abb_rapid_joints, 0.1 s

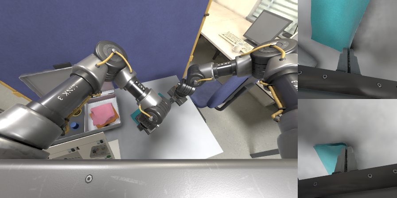R joints 88 24 -123 100 -42 -16 30, 527 -151 36, 20 19 -96, -72 -64 -28, 3. L joints 86 -16 -126 110 -75 -18 -10, 359 35 35, 21 19 -96, -71 -64 -29, 3. Torso joints 789. Base. Head 0 56. Camera 121 -1 673, 56 0 -83, 0 -100 0
T_ROB_R: MoveAbsJ [87.6,24.4,-123.4,100.4,-42.2,-16.2,29.5], vmax, fine, tool0;
T_ROB_R: g_MoveTo 2.6;
T_ROB_L: MoveAbsJ [86.4,-16.2,-126.0,109.7,-74.6,-18.1,-10.3], vmax, fine, tool0;
T_ROB_L: g_MoveTo 2.5;
Set_torso [789.2];
Set_base [0.0,0.0,0.0];
Set_head [-0.1,56.2];

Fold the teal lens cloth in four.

T_ROB_R: MoveAbsJ [86.4,25.9,-124.3,101.7,-40.3,-18.2,28.3], vmax, fine, tool0;
T_ROB_R: g_MoveTo 0.0;
T_ROB_L: MoveAbsJ [84.7,-18.3,-127.0,108.1,-75.0,-18.6,-9.3], vmax, fine, tool0;
T_ROB_L: g_MoveTo 0.0;
